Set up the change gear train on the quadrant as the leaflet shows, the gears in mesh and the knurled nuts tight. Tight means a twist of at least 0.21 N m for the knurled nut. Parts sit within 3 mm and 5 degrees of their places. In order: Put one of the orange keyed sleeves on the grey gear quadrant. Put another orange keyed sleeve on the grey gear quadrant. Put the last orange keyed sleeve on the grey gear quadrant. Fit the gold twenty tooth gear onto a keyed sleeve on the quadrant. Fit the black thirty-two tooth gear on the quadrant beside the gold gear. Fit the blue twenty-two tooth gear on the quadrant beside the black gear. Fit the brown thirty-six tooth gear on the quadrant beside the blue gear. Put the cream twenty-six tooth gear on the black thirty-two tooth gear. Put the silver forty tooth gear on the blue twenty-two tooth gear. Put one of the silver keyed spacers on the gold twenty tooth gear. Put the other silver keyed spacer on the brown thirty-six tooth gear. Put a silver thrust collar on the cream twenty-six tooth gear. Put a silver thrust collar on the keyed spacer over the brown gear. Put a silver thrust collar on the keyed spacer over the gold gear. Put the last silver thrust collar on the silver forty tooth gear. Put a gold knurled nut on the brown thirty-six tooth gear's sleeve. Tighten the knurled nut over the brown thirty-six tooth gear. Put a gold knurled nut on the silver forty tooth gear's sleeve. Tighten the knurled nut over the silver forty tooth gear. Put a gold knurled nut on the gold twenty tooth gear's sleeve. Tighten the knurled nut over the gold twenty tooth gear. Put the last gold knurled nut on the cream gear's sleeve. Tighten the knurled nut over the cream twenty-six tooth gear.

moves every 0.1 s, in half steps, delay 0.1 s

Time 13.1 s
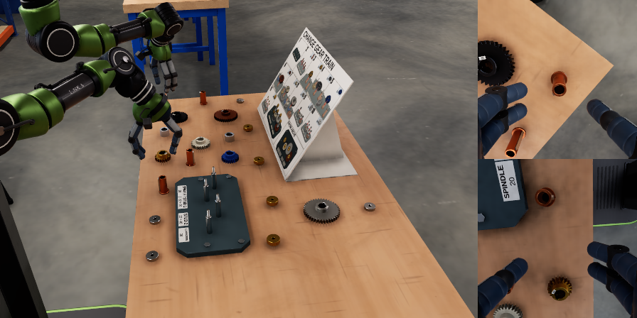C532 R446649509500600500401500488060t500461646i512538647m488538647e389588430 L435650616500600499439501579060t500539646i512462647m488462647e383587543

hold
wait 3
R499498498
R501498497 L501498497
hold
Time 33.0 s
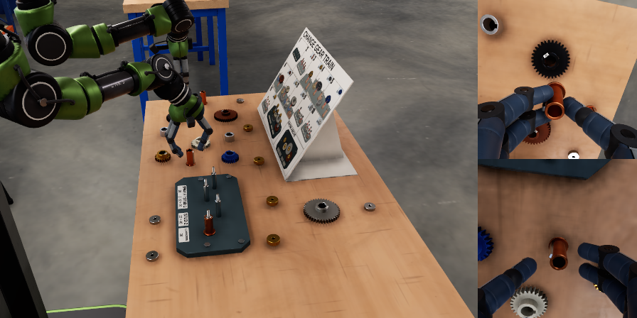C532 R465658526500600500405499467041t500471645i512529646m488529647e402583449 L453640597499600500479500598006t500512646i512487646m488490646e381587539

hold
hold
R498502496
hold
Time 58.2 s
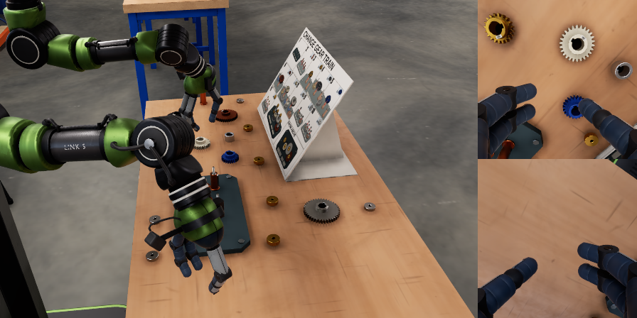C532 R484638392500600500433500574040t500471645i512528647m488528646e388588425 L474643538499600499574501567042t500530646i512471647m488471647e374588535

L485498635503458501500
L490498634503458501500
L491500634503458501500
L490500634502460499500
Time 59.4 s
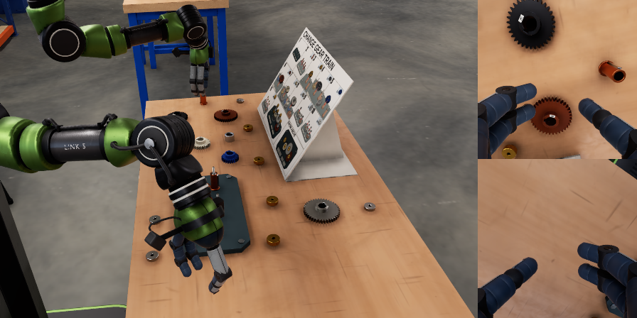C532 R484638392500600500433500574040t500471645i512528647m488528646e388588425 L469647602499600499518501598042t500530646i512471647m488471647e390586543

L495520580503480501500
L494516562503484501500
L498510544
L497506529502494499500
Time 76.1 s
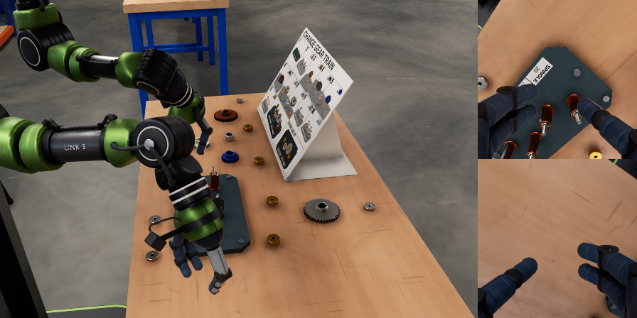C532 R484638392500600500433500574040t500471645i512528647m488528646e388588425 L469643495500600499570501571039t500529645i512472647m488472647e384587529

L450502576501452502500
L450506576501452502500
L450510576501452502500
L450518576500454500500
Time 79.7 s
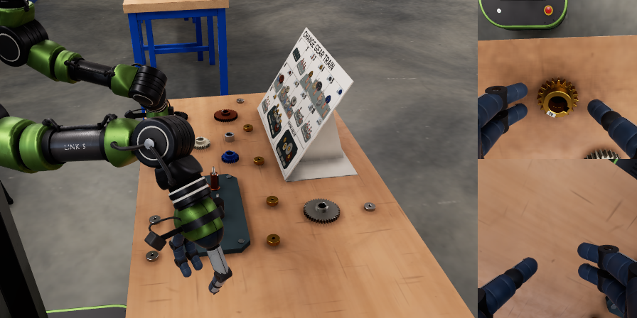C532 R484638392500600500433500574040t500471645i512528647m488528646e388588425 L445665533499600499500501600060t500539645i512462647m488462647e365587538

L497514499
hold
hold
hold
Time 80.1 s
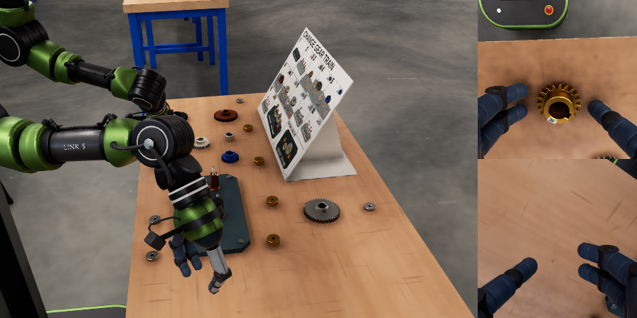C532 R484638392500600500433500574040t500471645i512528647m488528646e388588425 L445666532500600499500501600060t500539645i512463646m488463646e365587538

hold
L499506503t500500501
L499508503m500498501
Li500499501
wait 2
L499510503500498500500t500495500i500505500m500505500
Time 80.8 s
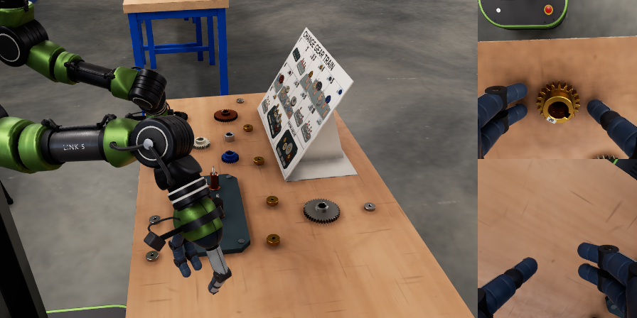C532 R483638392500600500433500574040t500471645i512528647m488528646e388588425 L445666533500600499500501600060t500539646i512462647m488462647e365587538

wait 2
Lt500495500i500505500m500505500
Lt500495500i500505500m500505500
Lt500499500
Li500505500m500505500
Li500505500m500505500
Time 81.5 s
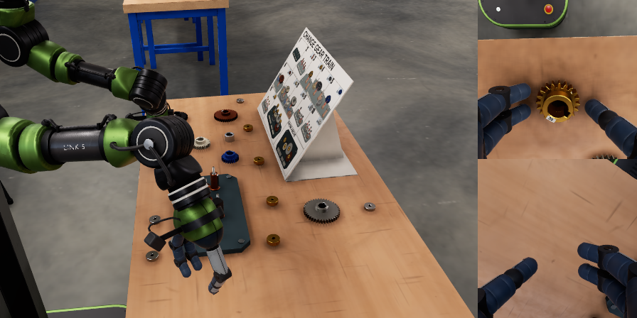C532 R484638392500600500433500574040t500471645i512528647m488528646e388588425 L445666533500600499499501600053t500537645i512466646m488467646e365587538

hold
L496508502i500500501m500505500
L495504503i500499500m500505500
hold
Lm500505500
Lm500505500
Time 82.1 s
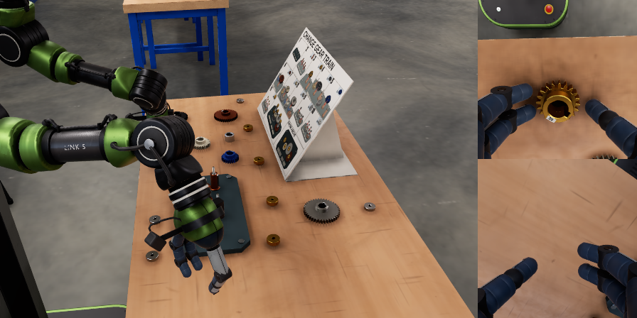C532 R484638392500600500433500574040t500471645i512528647m488528646e388588425 L445666533500600499499501600050t500537645i512467646m488472646e365587538

hold
Lm500504500
Lm500505500
hold
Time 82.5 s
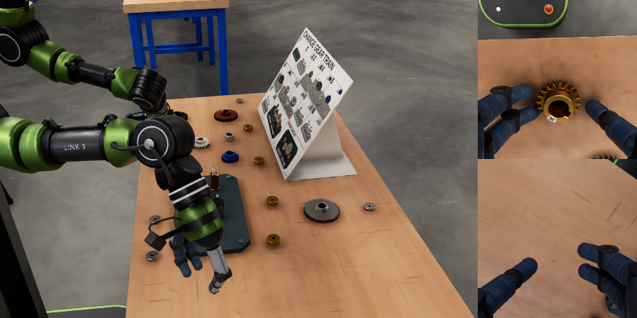C532 R484638392500600500433500574040t500471645i512528647m488528646e388588425 L445666533500600500499500600049t500537645i512467646m488475646e365587538

Lm500505500
Lm500505500
hold
Lm500505500
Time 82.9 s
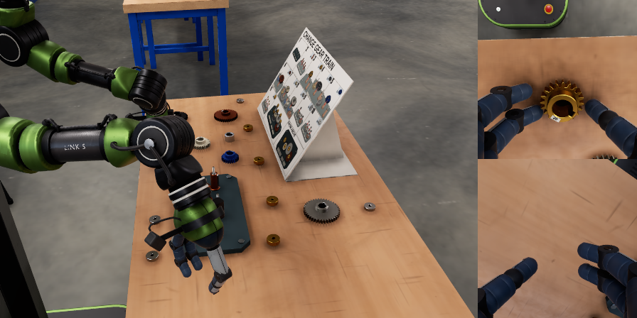C532 R484638392500600500433500574040t500471645i512528647m488528646e388588425 L445666533500600500499500600047t500537645i512467646m488479646e365587538

Lm500505500
hold
L496502502t500501500i500496500m500479500
L496500502t500502500m500474499
L496500505m500472498
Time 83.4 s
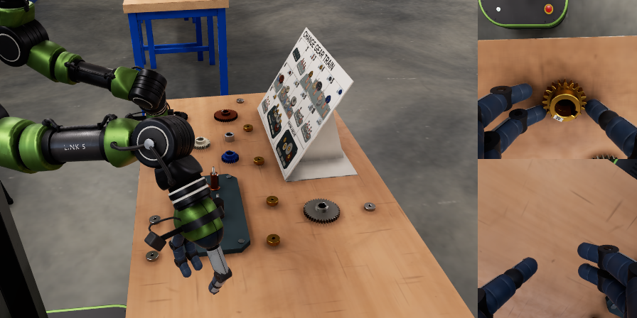C532 R484638392500600500433500574040t500471645i512528647m488528646e388588425 L445666533500600500499500600046t500537645i512466646m488480646e365587538

L493500508m500480498
L492498511m500496500
Lt500499500
Lt500494499i500504500m500508501
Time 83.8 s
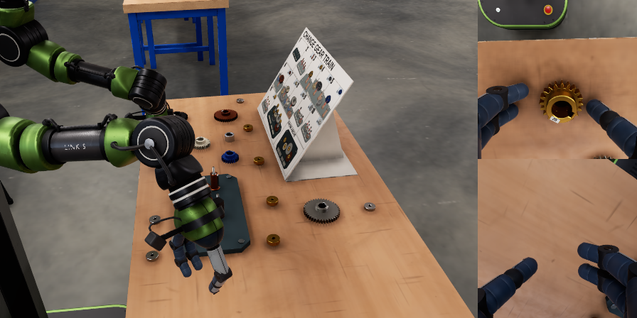C532 R484638392500600500433500574040t500471645i512528647m488528646e388588425 L444666534500600499499501600063t500538645i512463646m488453645e364587538

Lt500489498i500508499m500511500
L498500501t500501500i500499500m500503500
Lt500505501m500503501
Li500495501
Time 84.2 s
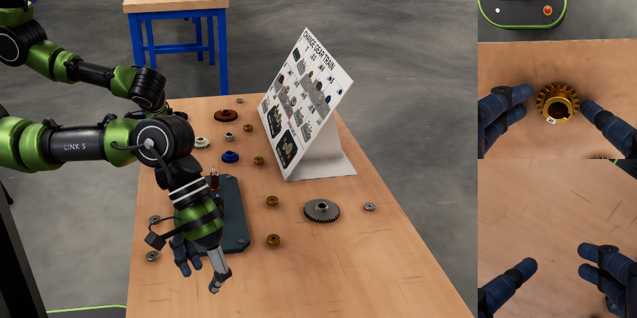C532 R484638392500600500433500574040t500471645i512528647m488528646e388588425 L444666534500600499499501600049t500531644i512468646m488463646e364587538

hold
hold
L498498501
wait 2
Lt500496500i500504500m500504500
Lt500495500i500505500m500505500
Lt500495500i500505500m500505500
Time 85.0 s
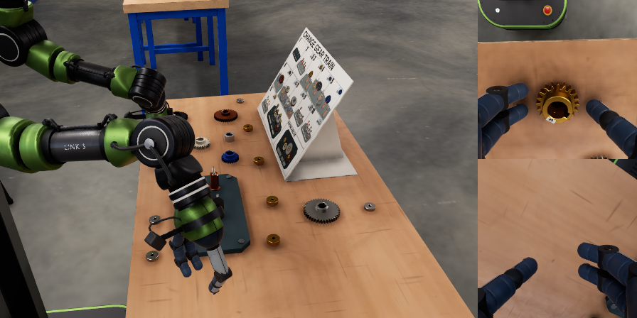C532 R484638392500600500433500574040t500471645i512528647m488528646e388588425 L444666534499600499499501600057t500537646i512463647m488464647e364587538

Lt500495500i500505500m500505500
Lt500495500i500505500m500505500
Lt500495500i500505500m500506500
Lt500495500i500505500m500506500
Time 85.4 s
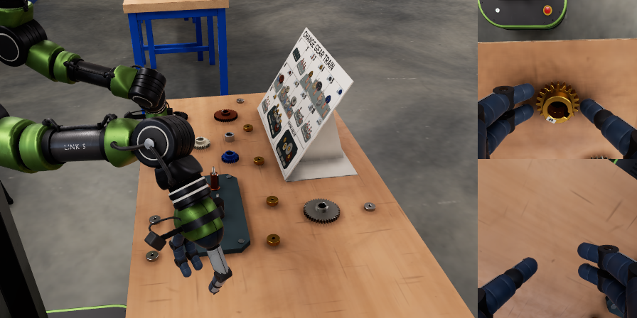C532 R484638392500600500433500574040t500471645i512528647m488528646e388588425 L444666534500600499499501600044t500531646i512469647m488470647e364587538

Lt500501500i500505500m500506500
Lt500501500i500505500m500501500
Lt500495499i500503499m500504499
Lt500485496i500507498m500509497
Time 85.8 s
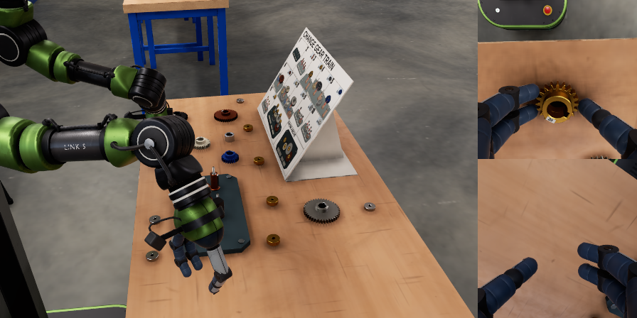C532 R484638392500600500433500574040t500471645i512528647m488528646e388588425 L444666534500600499499501600039t500530646i512474647m488473647e364587538

Lt500477493i500513496m500515496
Lt500477492i500516495m500517495
Li500518495m500517495
L497500499i500519494
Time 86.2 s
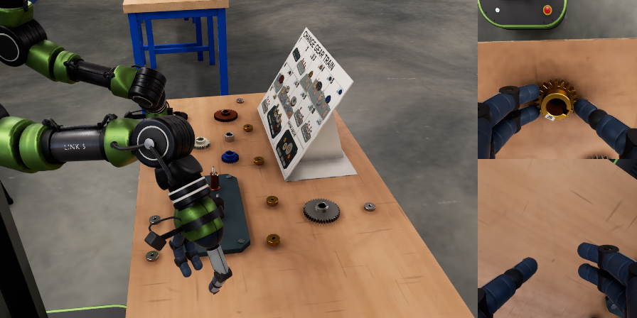C532 R484638392500600500433500574040t500471645i512528647m488528646e388588425 L444666534500600500499500600032t500524644i512474647m488476646e364587538

Lt500484494m500515495
L498502501
L496500502
L496496502
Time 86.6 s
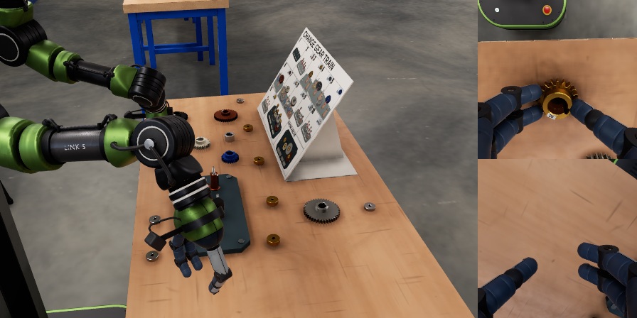C532 R484638392500600500433500574040t500471645i512528647m488528646e388588425 L444665534500600500499500600026t500520643i512476646m488478646e364587538

L496494502
Lt500486496i500515496m500513496
Lt500489497i500512497m500508498
Lt500490497i500510497m500507498
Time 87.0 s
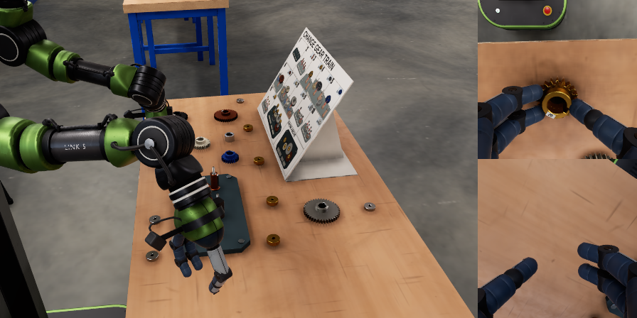C532 R484638392500600500433500574040t500471645i512528647m488528646e388588425 L444665534499600499499500600023t500520643i512477646m488481645e363587538

hold
L499498498
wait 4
Lt500497499i500505498m500501499
Lt500508502i500495500m500491501
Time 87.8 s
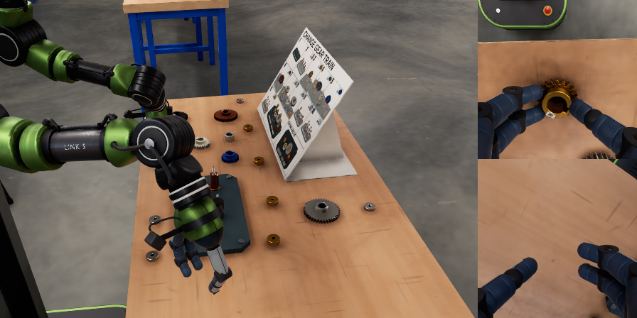C532 R484638392500600500433500574040t500471645i512528647m488528646e388588425 L444665534499600499499501600023t500520643i512477646m488481646e364587538

Lt500516502i500488500m500484501
Lt500517502i500486501
Lt500513500i500490500m500490500
Lt500505500i500496500
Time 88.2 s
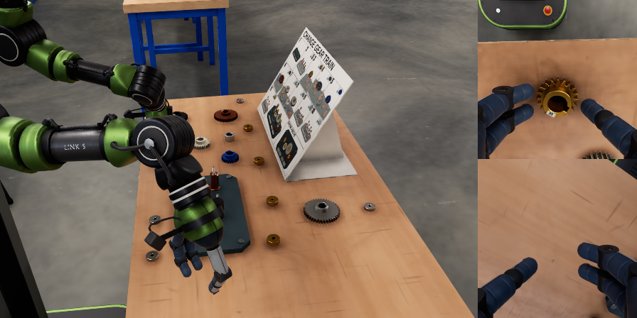C532 R484638392500600500433500574040t500471645i512528647m488528646e388588425 L444665534500600499499501600050t500534646i512467647m488467647e364587538

Lt500501500
hold
L498496501
L497490499
L498486501
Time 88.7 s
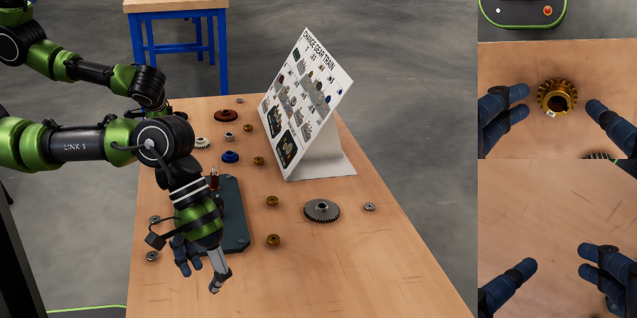C532 R484638392500600500433500574040t500471645i512528647m488528646e388588425 L444664534500600499499501600055t500537645i512465646m488465646e364587538

L496482502
hold
L498490501
hold
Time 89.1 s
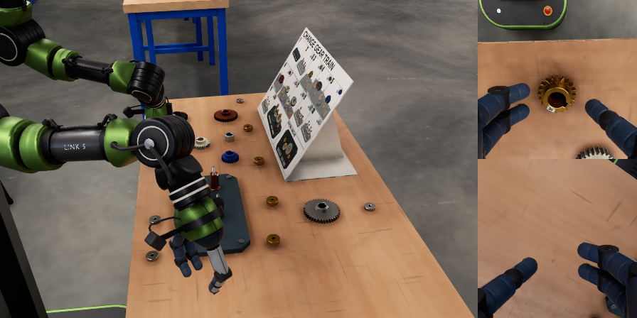C532 R484638392500600500433500574040t500471645i512528647m488528646e388588425 L444662534500600499499501600055t500537645i512465646m488465646e363587539

hold
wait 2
Lt500505502i500494502m500494502
Lt500518503i500482503m500482503
Lt500529502i500470502m500470502
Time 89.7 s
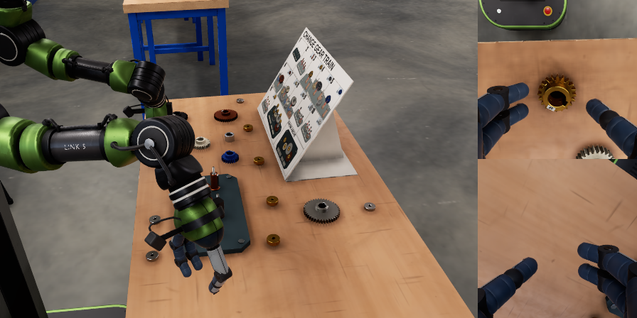C532 R484638392500600500433500574040t500471645i512528647m488528646e388588425 L444662534499600499499501600061t500540647i512462648m488462648e363587539

Lt500528499i500470499m500470499
Lt500521497i500478497m500478497
Lt500512497
hold
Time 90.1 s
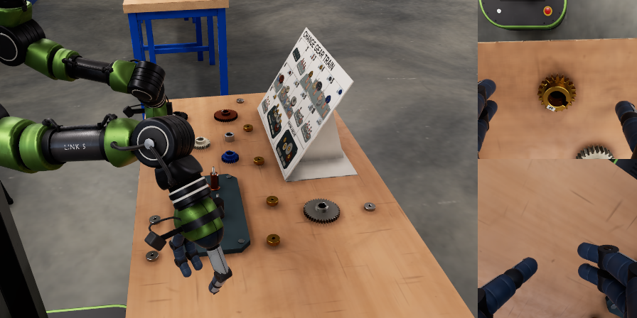C532 R484638392500600500433500574040t500471645i512528647m488528646e388588425 L444662534500600499499501600125t500571647i512429648m488429648e363587539

hold
Lt500496500i500503500m500503500
Lt500488500i500511500m500511500
Lt500488500m500511500
Lt500489499i500510499m500510499
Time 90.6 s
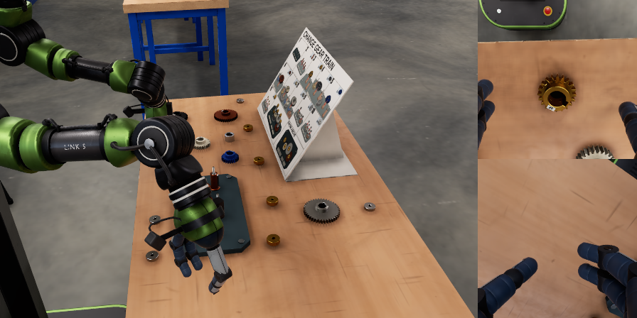C532 R484638392500600500433500574040t500471645i512528647m488528646e388588425 L444662534500600499499501600122t500570646i512431647m488431647e363587539

Lt500489499i500510499m500510499
Lt500489500i500510500m500511500
Lt500488500i500511500m500512500
Lt500487496i500512499m500512498
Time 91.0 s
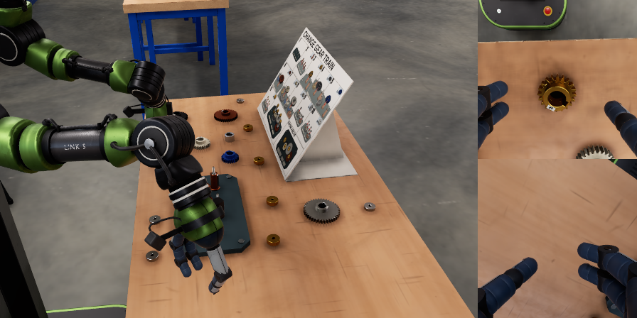C532 R484638392500600500433500574040t500471645i512528647m488528646e388588425 L444662534500600499499501600093t500555645i512445647m488445647e363587539

Lt500488493i500511496m500511495
Lt500487486i500512490m500512488
Lt500488487i500513485m500513486
Lt500490491i500512488m500511489
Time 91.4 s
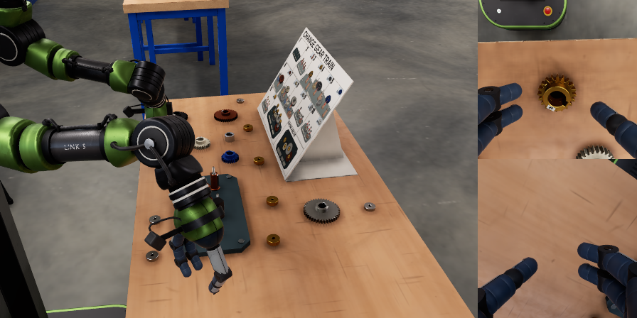C532 R484638392500600500433500574040t500471645i512528647m488528646e388588425 L444662534500600499499501600062t500539638i512459643m488460641e363587539

Lt500496496i500504493m500504494
Lt500497499i500503498m500503498
Lt500497499i500499499m500502499
Lt500495498i500501499m500504499
Lt500499500i500501500m500501500
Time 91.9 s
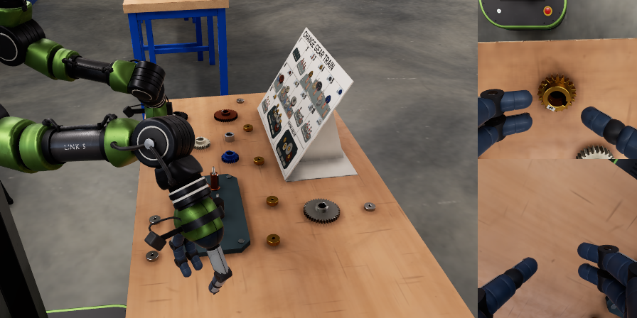C532 R484638392500600500433500574040t500471645i512528647m488528646e388588425 L444662534500600499499501600042t500529629i512470631m488471630e363587539

Lt500501501i500502501
Li500502500
hold
Lt500501500
L497500499t500499500
L496504500t500497499i500502500m500502500
L493510499t500498500
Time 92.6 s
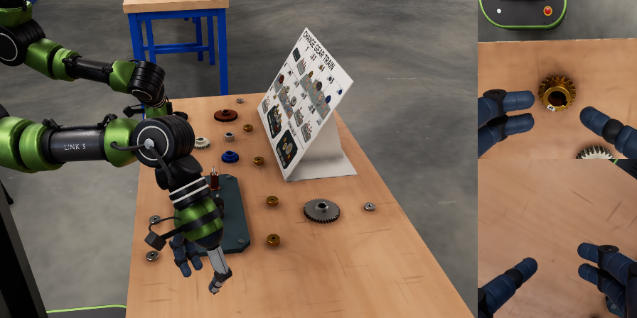C532 R484638392500600500433500574040t500471645i512528647m488528646e388588425 L444662534500600499499501600039t500528630i512472630m488472630e363587539

L495518498t500497499i500503500m500503500
L496524500t500501500i500501500m500501500
L497522499t500501500
L499520498
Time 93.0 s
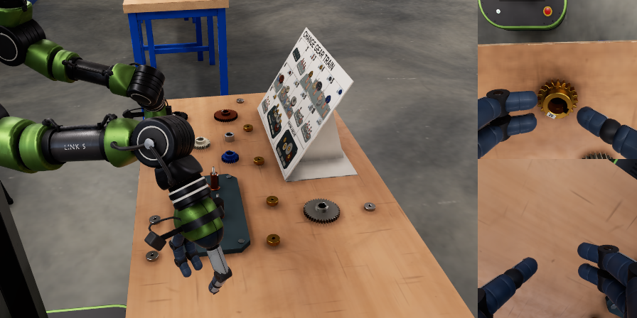C532 R484638392500600500433500574040t500471645i512528647m488528646e388588425 L443665534499600500499500600035t500526629i512474630m488475630e363587539

L499514498
L498508501
L496504502
hold
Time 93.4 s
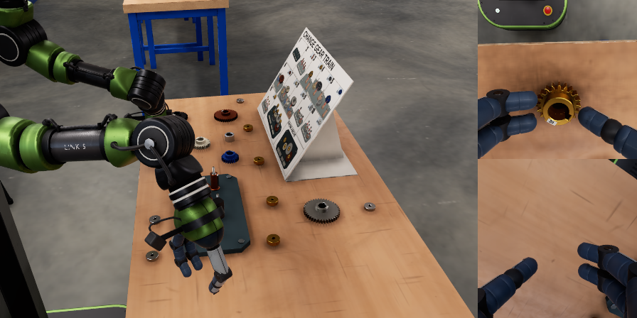C532 R484638392500600500433500574040t500471645i512528647m488528646e388588425 L444667534500600499499501600036t500527629i512474630m488475630e364587538

hold
hold
L498502501
Lt500497499i500502500m500502500
L498502501t500498500m500501500
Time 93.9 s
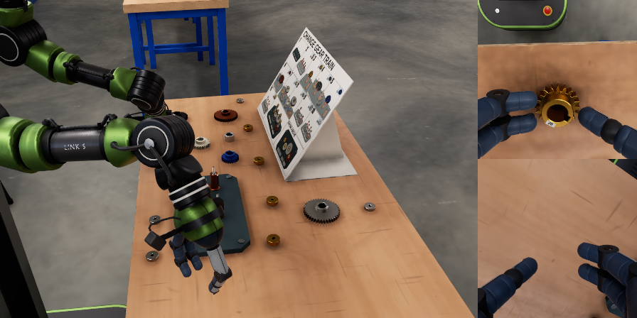C532 R484638392500600500433500574040t500471645i512528647m488528646e388588425 L443667534499600499499501600035t500527629i512474630m488475630e364587538

L498502501t500496498i500503499m500503499
Lt500501500i500500501m500500501
Lt500500501
L498500501
hold
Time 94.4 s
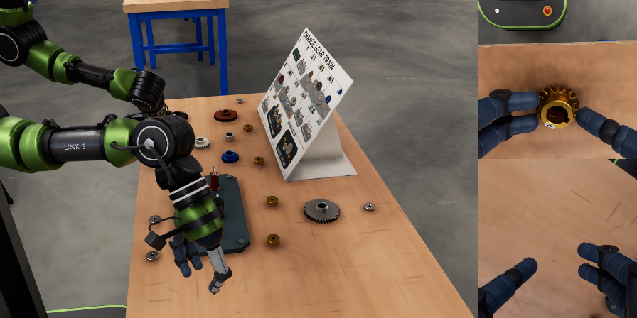C532 R484638392500600500433500574040t500471645i512528647m488528646e388588425 L443668534499600499499501600032t500525629i512476631m488476631e364587538

hold
L498500501
hold
L498502501m500501500
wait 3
Lt500495500i500506500m500505500
hold
Lt500495500i500502499m500505500
Lt500500499i500501499m500505500
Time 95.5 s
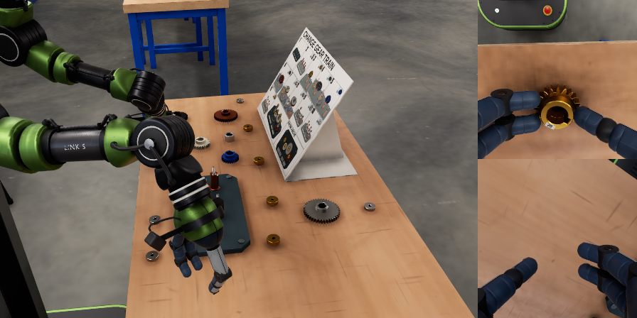C532 R484638392500600500433500574040t500471645i512528647m488528646e388588425 L443668534500600499499501600028t500523630i512477632m488479630e364587538

Lt500500499m500505500
Lt500497499i500503499m500501500
Lt500494498i500505498m500502499
Lt500491496i500506497m500503498
Lt500491496i500507497m500504498
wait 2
L497498499
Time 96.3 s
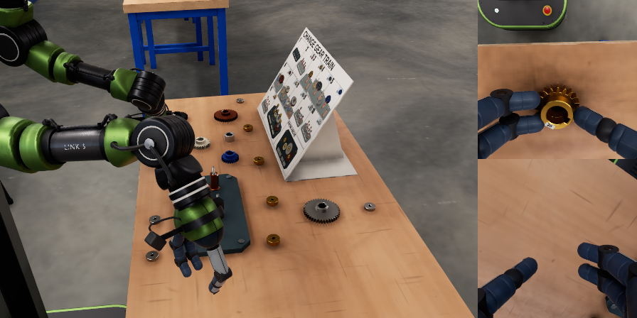C532 R484638392500600500433500574040t500471645i512528647m488528646e388588425 L443668534500600500499500600026t500523629i512477631m488482630e364587538

L498496501
hold
hold
hold
hold
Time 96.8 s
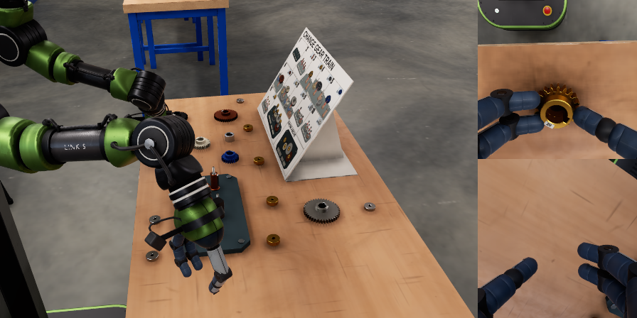C532 R484638392500600500433500574040t500471645i512528647m488528646e388588425 L443668534499600499499501600026t500522629i512477631m488482630e364587538

hold
hold
L497496499
L497494499
L497492499
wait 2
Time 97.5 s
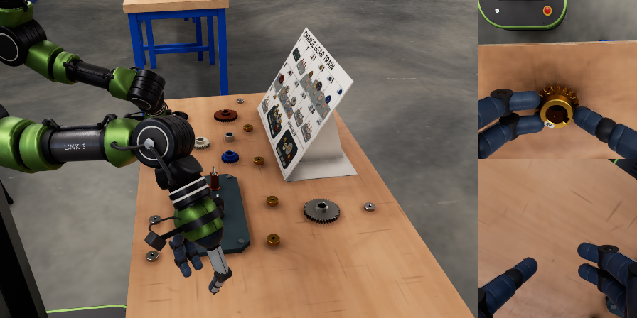C532 R484638392500600500433500574040t500471645i512528647m488528646e388588425 L443667534500600499499501600026t500522629i512477631m488482630e363587538

hold
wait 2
L500484500500504500500
L499468498500510500500
L499444498500518500500
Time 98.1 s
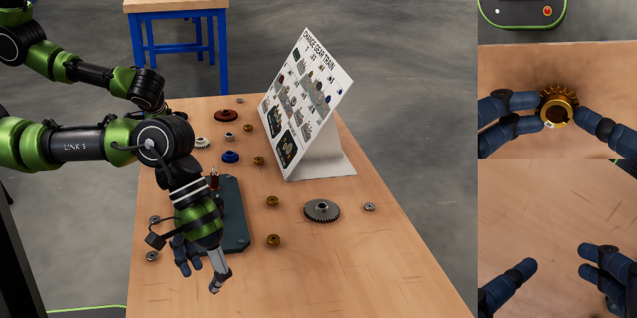C532 R484638392500600500433500574040t500471645i512528647m488528646e388588425 L443666534499600499500501600026t500522629i512477631m488482630e363587539

L499428498500524500500
L505424493502532499500
L511430487502538499500
L523446474500544500500
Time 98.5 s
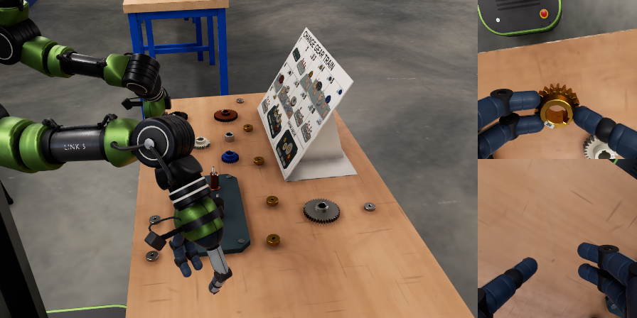C532 R484638392500600500433500574040t500471645i512528647m488528646e388588425 L444655533499600500514500599026t500522629i512477631m488482630e360586540

L531462465500546500500
L538472462500548500500
L542478460500548500500
L541480458500548500500
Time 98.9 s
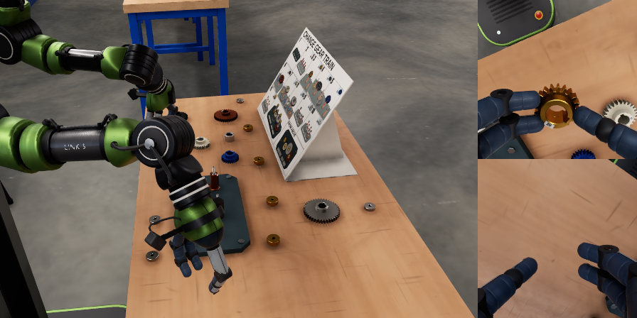C532 R484638392500600500433500574040t500471645i512528647m488528646e388588425 L449649528499600500538500592026t500522629i512477631m488482630e361587540

L538484457500548500500
L539486454500548500500
L538486453500548500500
L541488449500546500500
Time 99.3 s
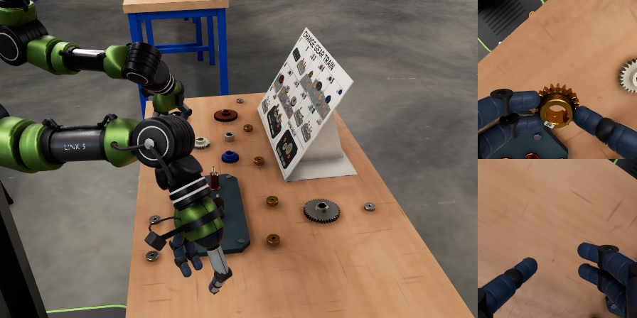C532 R484638392500600500433500574040t500471645i512528647m488528646e388588425 L456647521499600501561500579026t500522629i512477631m488482630e365587539

L544488447500546500500
L550490444499546498500
L553492442499548498500
L558494438499546498500
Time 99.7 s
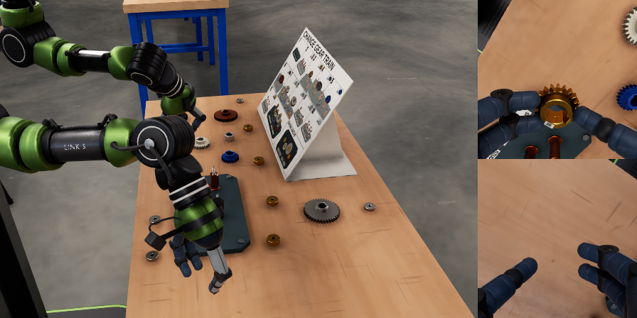C532 R484638392500600500433500574040t500471645i512528647m488528646e388588425 L463646513499600501579500561026t500522629i512477631m488482630e370588537

L561496436500544500500
L563498435500544500500t500493497m500505497
L562500433500544500500
L561500436499544498500
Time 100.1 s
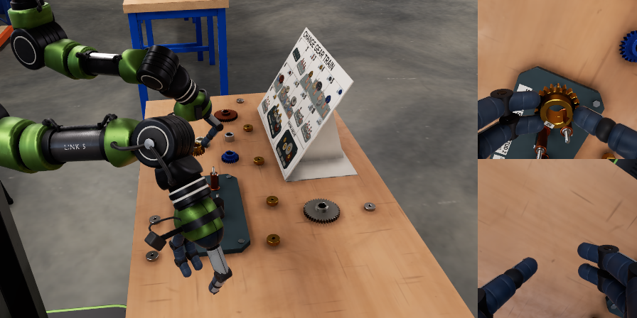C532 R484638392500600500433500574040t500471645i512528647m488528646e388588425 L473645502499600502592500540026t500522630i512477631m488482630e378588534

L559502440499542498500t500493497m500504499
L545514453499532498500t500495498i500503499m500502500
L529524469499522498500t500500503i500501502m500500503
L514530484t500499503i500502502m500502502
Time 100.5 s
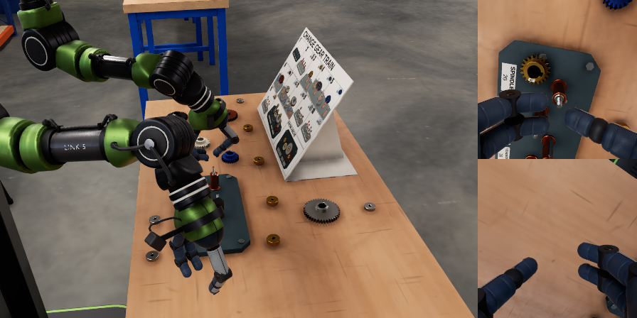C532 R484638392500600500433500574040t500471645i512528647m488528646e388588425 L482647493499600502598500520011t500514626i512484628m488487628e387587529

L505530493t500499503i500503502m500503502
L499524498t500496501i500504501m500505500
L498518501500502500500t500496500i500505500m500505500
L498510501t500495500i500505500m500505500
